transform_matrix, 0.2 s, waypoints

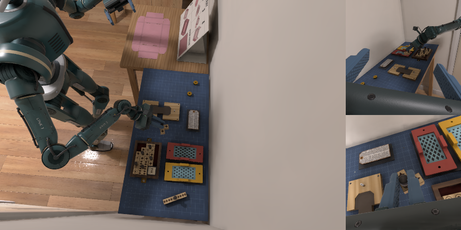R 527 -326 121, 77 -18 -61, -23 -97 0, 14. L 374 155 332, 34 -94 -7, -89 -29 -34, 110. Base. Camera 503 -697 1016, 8 42 -90, 99 -9 5
right matrix: 0.590 -0.229 0.775 0.527 -0.141 -0.973 -0.181 -0.326 0.795 -0.003 -0.606 0.121; gripper: 0.014
left matrix: -0.298 -0.894 0.336 0.374 -0.176 -0.294 -0.939 0.155 0.938 -0.339 -0.069 0.332; gripper: 0.110
base: 0.000 0.000 0.000

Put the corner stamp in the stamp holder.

right matrix: 0.573 -0.321 0.754 0.479 -0.197 -0.947 -0.254 -0.351 0.795 -0.003 -0.606 0.122; gripper: 0.009
left matrix: -0.298 -0.894 0.336 0.374 -0.176 -0.294 -0.939 0.155 0.938 -0.339 -0.070 0.332
